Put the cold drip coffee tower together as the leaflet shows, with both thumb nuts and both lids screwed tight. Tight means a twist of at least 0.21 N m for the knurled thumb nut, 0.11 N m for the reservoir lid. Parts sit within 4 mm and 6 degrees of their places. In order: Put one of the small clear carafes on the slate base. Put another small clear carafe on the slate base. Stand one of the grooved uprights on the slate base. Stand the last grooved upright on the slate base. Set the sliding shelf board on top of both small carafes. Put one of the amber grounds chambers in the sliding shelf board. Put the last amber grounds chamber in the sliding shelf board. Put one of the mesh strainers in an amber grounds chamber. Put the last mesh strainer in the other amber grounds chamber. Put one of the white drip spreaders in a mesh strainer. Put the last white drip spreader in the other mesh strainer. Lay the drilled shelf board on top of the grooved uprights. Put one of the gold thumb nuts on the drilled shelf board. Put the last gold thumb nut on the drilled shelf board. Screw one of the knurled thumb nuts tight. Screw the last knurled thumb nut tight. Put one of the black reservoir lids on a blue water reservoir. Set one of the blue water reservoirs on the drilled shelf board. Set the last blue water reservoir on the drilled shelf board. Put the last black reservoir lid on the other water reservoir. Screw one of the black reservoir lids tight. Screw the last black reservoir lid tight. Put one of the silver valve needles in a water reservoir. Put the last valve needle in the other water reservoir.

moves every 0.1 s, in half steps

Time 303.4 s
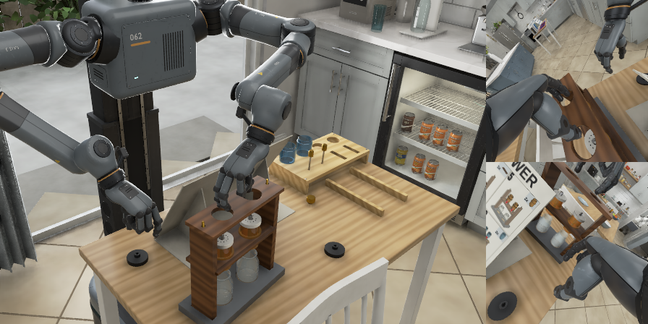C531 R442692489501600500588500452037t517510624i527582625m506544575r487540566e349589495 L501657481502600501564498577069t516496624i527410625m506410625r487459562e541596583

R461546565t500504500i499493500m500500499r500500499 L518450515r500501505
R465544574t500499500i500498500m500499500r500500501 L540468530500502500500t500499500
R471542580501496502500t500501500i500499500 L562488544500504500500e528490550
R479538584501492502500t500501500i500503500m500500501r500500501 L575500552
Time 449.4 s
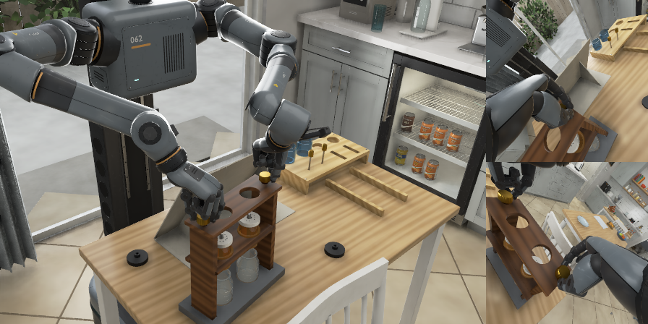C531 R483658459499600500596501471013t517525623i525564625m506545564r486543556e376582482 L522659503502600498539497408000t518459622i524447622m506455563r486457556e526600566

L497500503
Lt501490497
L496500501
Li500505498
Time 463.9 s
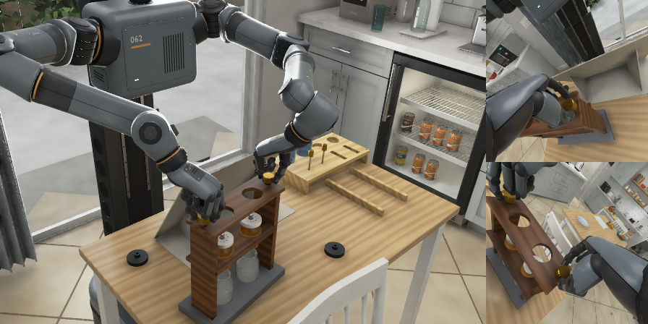C531 R483658459499600500596501471013t517525623i525565625m506545564r486543556e376582482 L522659501502600497591497458007t517463623i526424625m506455563r486457556e535605576

L500500500503568497500
L500500500501568497500
L500500500501556497500
L500500500501536497500t501486495
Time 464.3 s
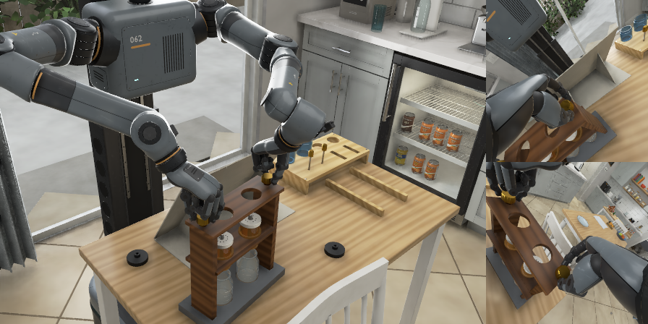C531 R483658458499600500596501470013t517525623i525565625m506545564r486543556e376582482 L522659501502600498564497423006t517462623i526425625m506455563r486457556e526603567

L498498501502520499500
L498498501500516500500
L497500499499516498500
L498500501499516498500
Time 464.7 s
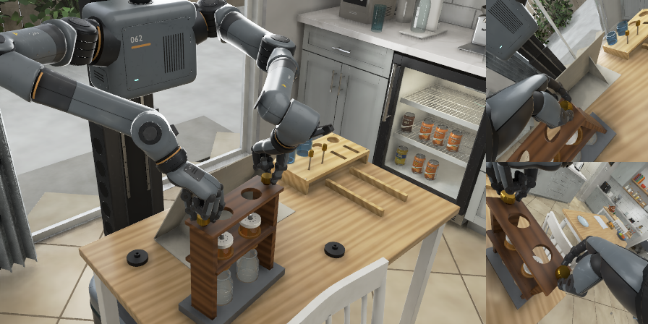C531 R483658458499600500596501471013t517525623i525565625m506545564r486543556e376582482 L522659501503600498554497416003t516461622i526427624m506455563r486457556e524603566

L498498501500514500500
L498498501500514500500
L498500501500516500500t501492498i500507499
L498500501500516500500t501494498i500505499
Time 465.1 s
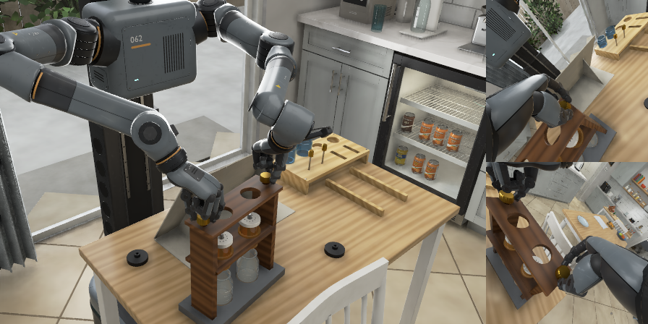C531 R483658459499600500596501471013t517525623i525565625m506545564r486543556e376582482 L522659501502600498544497410000t516459622i526429624m506455563r486457556e524601565

L497498499500514500500t502494498i500506499
L500500500500514500500t502492497i500508498
L500500500500516500500t501491497i499510498
L500498500499524498500t501490496i499510498
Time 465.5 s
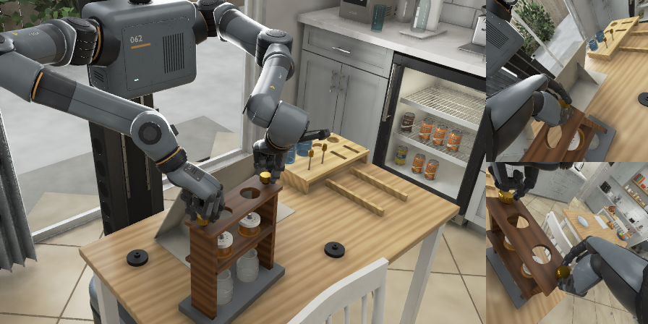C531 R483658459499600500596501471013t517525623i525565625m506545564r486543556e376582482 L522659501502600497533497406000t517456621i525433623m506455563r486457556e523599564

L498498501501542497500t501490497i499509498
L498498501501558497500t501490497
L499498503502556499500i500505499
L501500504502532499500t501491497
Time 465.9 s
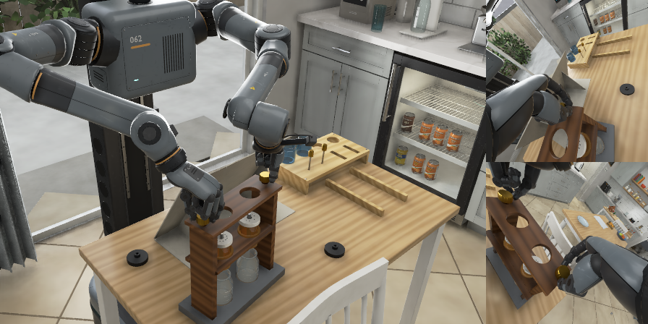C531 R483658458499600501596501471013t517525623i525565625m506545564r486543556e376582482 L522659500502600497496497400000t518453621i525440622m506455563r486457556e522596563

L501500504t501490497i500504500
Li500504499
L501500502t501490497i500505499
Lt501489496i500506498
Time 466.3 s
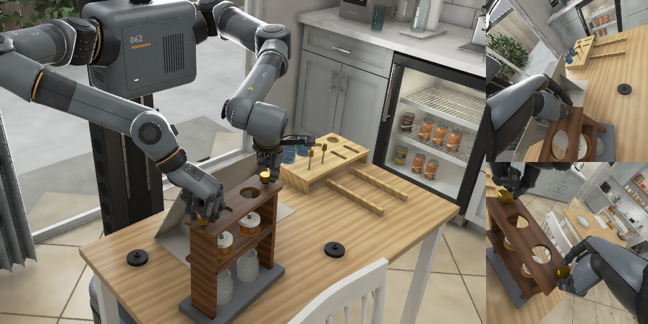C531 R483658458499600500596501471013t517525623i525565625m506545564r486543556e376582482 L522659500503600497495498400000t518451622i525440623m506455563r486457556e522595563

hold
Lt501489496i500507498
hold
L501500502t501493497i500504498m500500501r500500501
Lt499511502i500494501m500501505r500502504
Lt499531503i502483502m500501510r500501505
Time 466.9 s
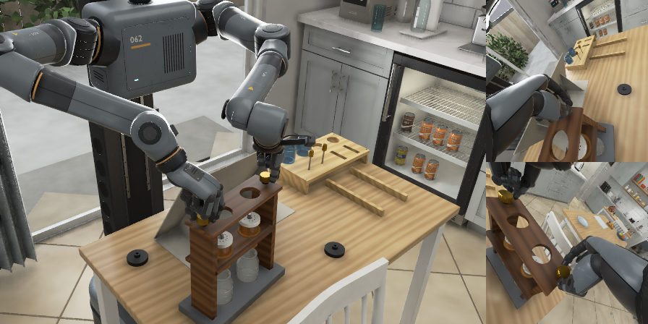C531 R483658458499600500596501471013t517525623i525565625m506545564r486543556e376582482 L523659500503600497495498400000t518452622i525439623m506455565r487458557e522595563

Lt499534502i502480502m500500508r500502507
L500500500t499530499m500500506r500502507
Lt500515498m500500503r500501505
Lt500506499
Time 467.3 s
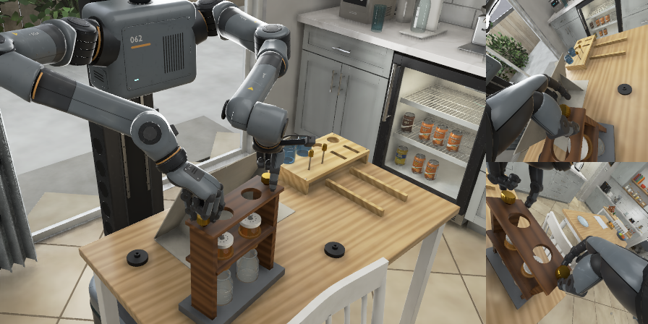C531 R483658458499600500596501471013t517525623i525565625m506545564r486543556e376582482 L522659500503600498495498400034t517488623i527420625m506456574r487460566e522595563

Lt500501500
hold
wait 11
L498500501500486500500
L498500501498462501500
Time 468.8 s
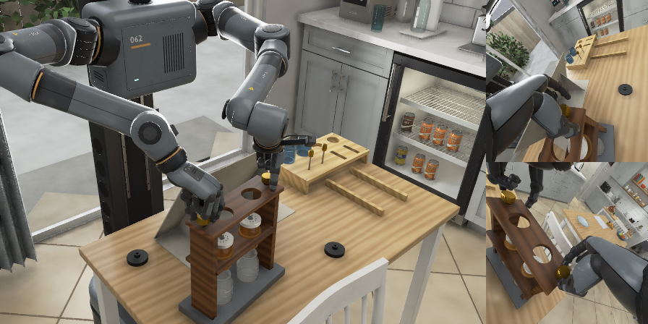C531 R483658458499600500596501471013t517525623i525565625m506545564r486543556e376582482 L522659500503600498499498400034t517489623i527419625m506456575r487460566e522595563

L498500501498444501500
L501500502499438503500
L498498501499438503500
L500498500499438503500
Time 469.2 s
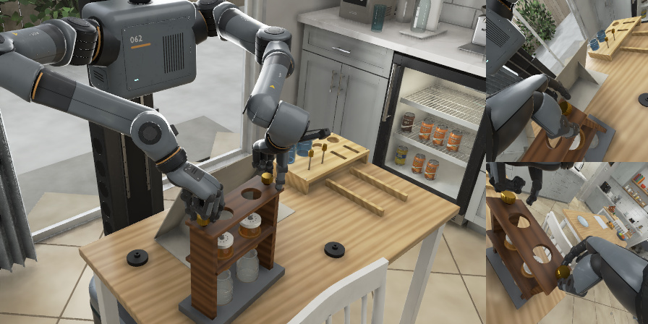C531 R483658458499600500596501471013t517525623i525565625m506545564r486543556e376582482 L522659500503600498542497409034t517489623i527419625m506456575r487460566e523597564

L500500500499440503500
L500500500498438501500
L499500503498438501500
L501500502499452503500
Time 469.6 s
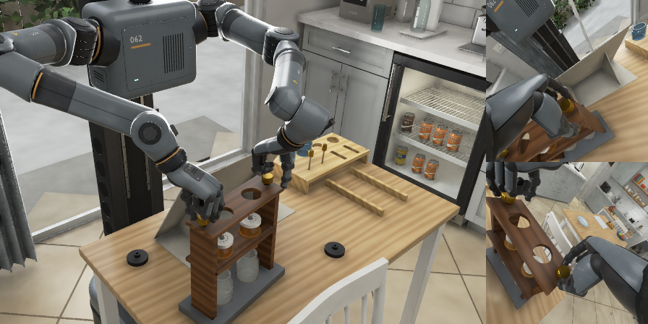C531 R483658458499600500596501471013t517525623i525565625m506545564r486543556e376582482 L522659500504600498578496438034t517489623i527419625m506456575r487460566e529599569

L501500502499478503500
hold
L497498499
hold
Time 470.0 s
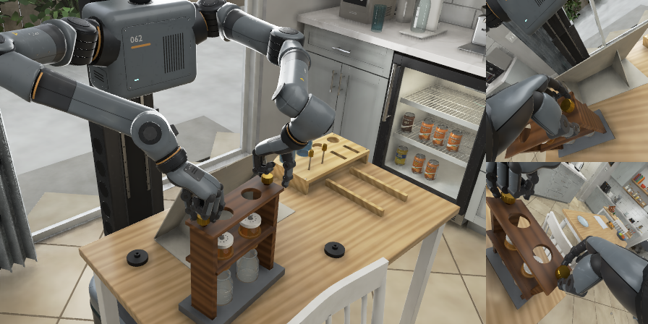C531 R483658458499600500596501471013t517525623i525565625m506545564r486543556e376582482 L522659501503600498584497446034t517489623i527419625m506456575r487460566e531599571

hold
L500500500
hold
hold
Lt500495500i500505500
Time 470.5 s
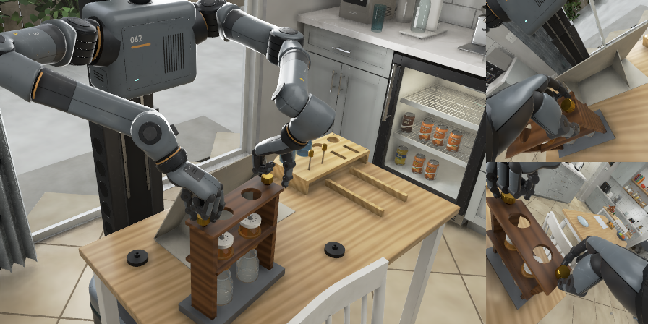C531 R483658459499600500596501471013t517525623i525565625m506545564r486543556e376582482 L522659500503600498584497445035t517489623i527419625m506456575r487460566e531599571

hold
Lt500495500i500499500
Lt500496500i500498500
Lt500497500
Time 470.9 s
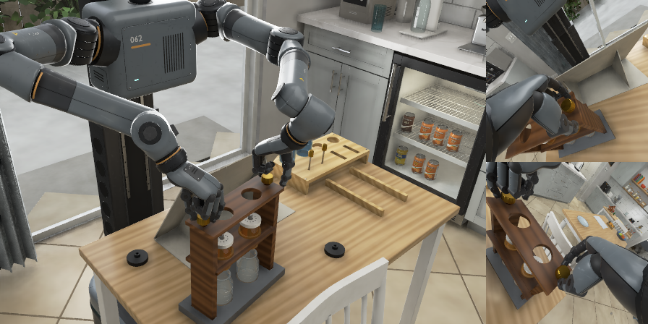C531 R483658459499600500596501471013t517525623i525565625m506545564r486543556e376582482 L522659500503600498584497445028t517483623i527419625m506456575r487460566e531599571

Lt500497500
Lt500497500
Lt500497500
Lt500497500
Lt500497500
Lt500497500
Lt500497500
Lt500497500
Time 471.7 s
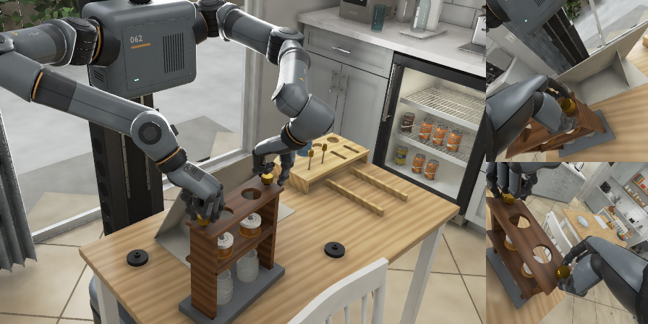C531 R483658459499600500596501471013t517525623i525565625m506545564r486543556e376582482 L522659500503600498584497445021t517476624i527419625m506456575r487460566e531599571

Lt500497500
Lt500497500
Lt500497500
Lt500497500
hold
Lt500498500
Lt500498500
hold
Lt500497500
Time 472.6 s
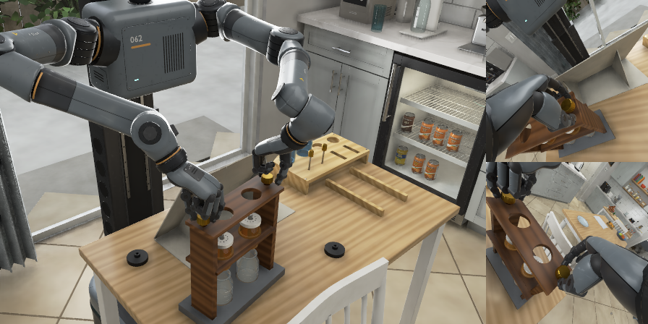C531 R483658459499600500596501471013t517525623i525565625m506545564r486543556e376582482 L522659500503600498584497445015t517470623i527419625m506456575r487460566e531599571

hold
Lt500497500
Lt499497500
hold
Lt500497500
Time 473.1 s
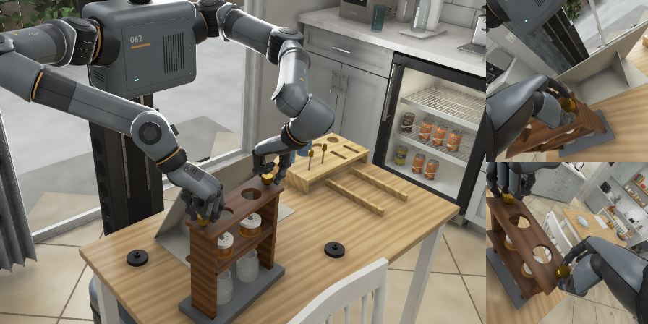C531 R483658459499600500596501471013t517525623i525565625m506545564r486543556e376582482 L522659500503600498584497445011t517466624i527419625m506456575r487460566e531599571

Lt500497500
Lt500497500
Lt500497500
Lt500497500
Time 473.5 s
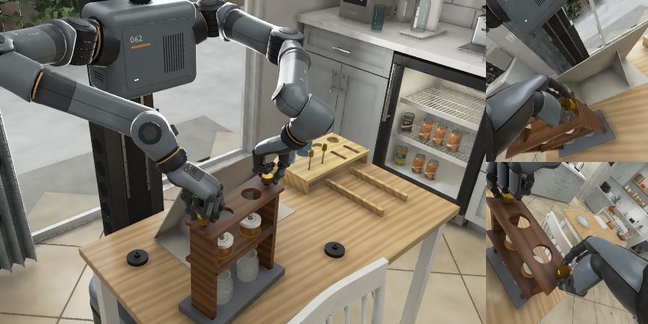C531 R483658459499600500596501471013t517525623i525565625m506545564r486543556e376582482 L522659500503600498584497445008t517462624i527419625m506456575r487460566e531599571

Lt500497500
Lt500499499i500503500
Lt501495498i500507500m500500498r500500499
Li500508500m500500497r500500497
hold
Lt501494498m500500497r500500497
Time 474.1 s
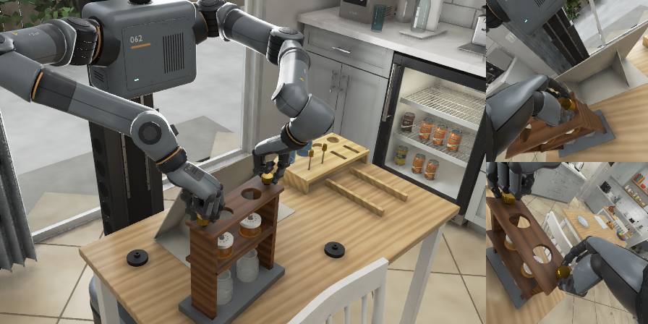C531 R483658458499600500596501471013t517525623i525565625m506545564r486543556e376582482 L522659500503600498584497445006t517461623i526421625m506456572r487460564e531599571

Li500507499m500500497r500500497
Lt501493498i500508499m500500497r500500497
Lm500500497r500500497
Lm500500497r500500497
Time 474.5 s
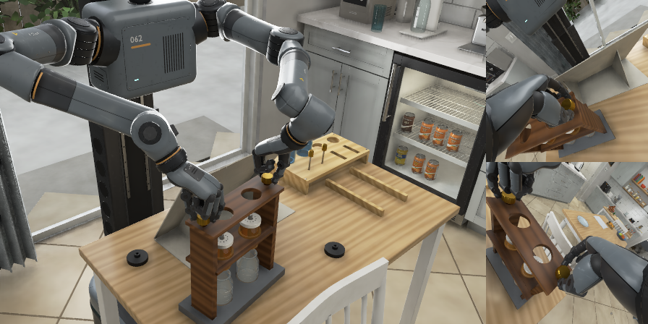C531 R483658458499600500596501471013t517525623i525565625m506545564r486543556e376582482 L522659500503600498584497445006t517461623i526421625m506456568r487460560e531599571

Lt501492498i499508499m500500497
Li499509499m500500497r500499498
Lt501492497m500500497
Lm500499498r500499499
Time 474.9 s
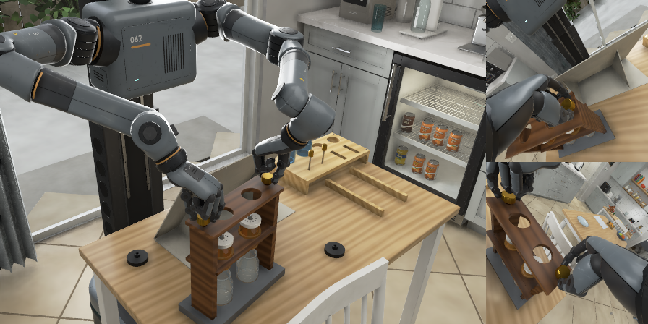C531 R483658458499600500596501471013t517525623i525565625m506545564r486543556e376582482 L522659500503600498584497445006t517461623i526421625m506455564r487459558e531599571

Lt501491497i499510499r500499499
Lr500499499
Lr500499499
Li499511498
Lt501490496
hold
Lt502489496i499511498
hold
Li499512498
hold
Lt502488496i499513498
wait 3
Lt502487495i499514498
hold
hold
L500500500500504500500t502486495i499515498
L500500500500512500500
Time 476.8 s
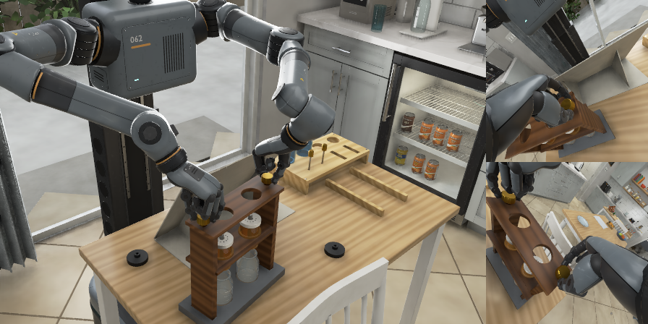C531 R483658459499600500596501471013t517525623i525565625m506545564r486543556e376582482 L522659500503600498583497445005t516460623i526422625m506455564r486458556e531599571

L500498500500520500500
L500498500499522498500
L500500500499522498500
L498500501502524499500
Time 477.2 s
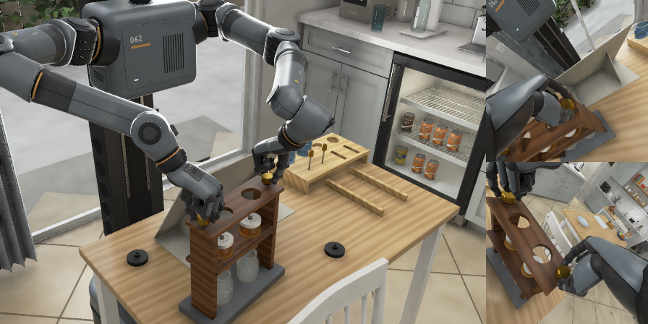C531 R483658458499600500596501471013t516525623i525565625m506545564r486543556e376582482 L522659500503600497574496433005t517460623i526422625m506455564r486458556e528599568

L498500501502524499500
L498500501499522498500
L498500501499522498500
L498500501502522499500
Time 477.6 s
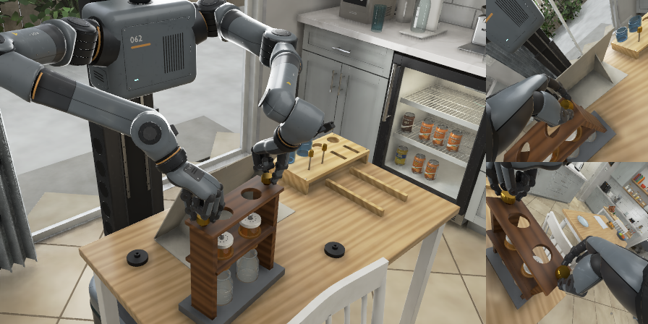C531 R483658458499600500596501471013t516525623i525565625m506545564r486543556e376582482 L522659500503600497562496421004t517459623i526424625m506455564r486458556e526599566

Rt504516496 L500500500500522500500
L500498500500522500500t502486495i499514497
L498498501500522500500
L497500499501522497500
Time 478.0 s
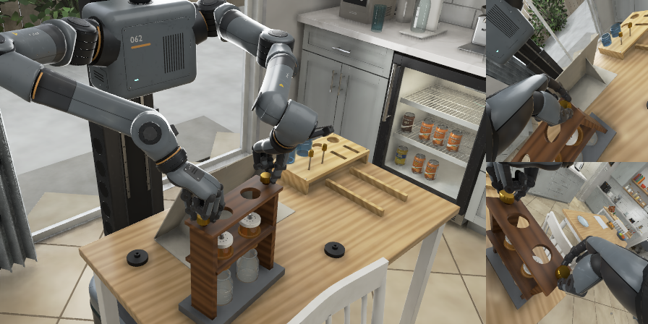C531 R483658458499600500596501471013t517525623i525565625m506545564r486543556e376582482 L522659501502600498548497412000t517455622i526428624m506455564r486458556e524599565

L499500498499522498500t502488496i499512498
L500500500500522500500
L498500501500522500500i499510498
L498500501502522499500t501490497i500507498
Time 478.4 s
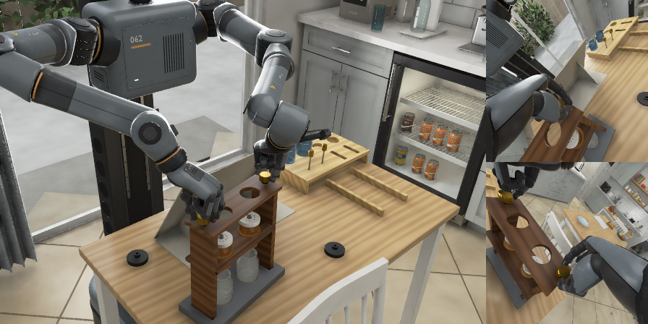C531 R483658459499600501596501471013t517525623i525565625m506545564r486543556e376582482 L523659500502600497533496406000t518450621i525438623m506455564r486458556e522599563

L501498502502520499500t501490497
L501498502500520500500t501490497i500505499
L501500502500522500500t501489497
L501500504502522499500i500506498
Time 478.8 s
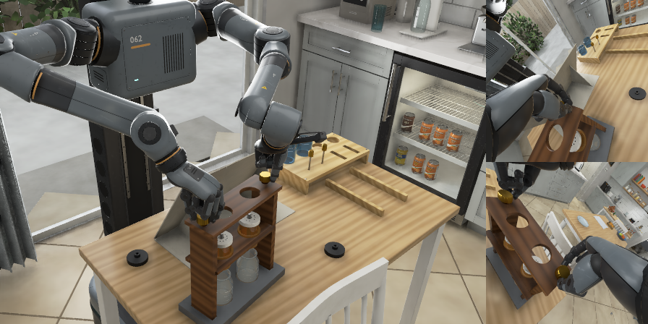C531 R483658458499600500596501471013t517525623i525565625m506545564r486543556e376582482 L523659500502600497518497402000t518449622i525438623m506455564r486458556e521597562

L501500502500500500500t501489496i499507498
L498500501
hold
Li499508498
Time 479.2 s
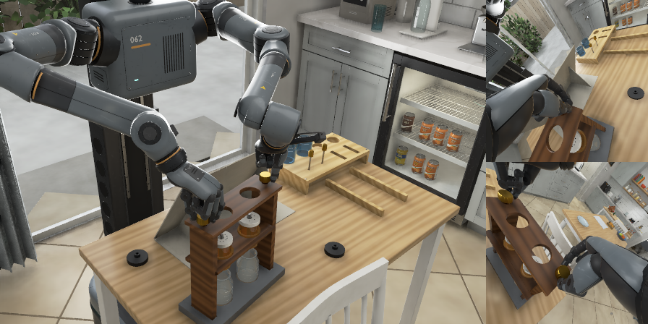C531 R483658458499600500596501471013t517525623i525565625m506545564r486543556e376582482 L523659500502600497517497402000t517448622i525438623m506454564r486458556e521596562

hold
L500500500
Lt501495498i500505498m500501501r500500501
Lt500514502i501494500m500499503r500501505
